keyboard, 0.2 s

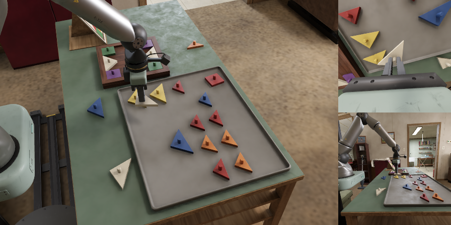R -122 705 779, 0 100 0, 8 0 -100, 11. Base. Camera 800, -3 71 70, 100 5 0

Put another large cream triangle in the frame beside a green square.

> a11 r2 w43 q7 x11
